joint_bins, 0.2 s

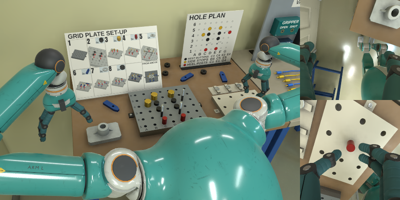R joints 110 139 -83 125 -71 88 -4, 279 -496 77, -1 0 -100, -96 -27 1, 32, tips 0 -25 146, 12 24 146, -12 24 146. L joints 143 104 -80 128 -56 104 -32, 339 298 189, 0 1 -100, 0 -100 -1, 126, tips 0 75 145, 12 -74 147, -12 -74 147. Torso joints 379. Base. Camera -269 360 787, 65 -39 -65, -49 -87 3

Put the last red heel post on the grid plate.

127 128 125 128 127 125 127 65 128 128 128 128 128 128 128 128 128 128 128 128 128 128 128 128 255 128 128 128 128 128 128 128 128 128 128 128 128 128
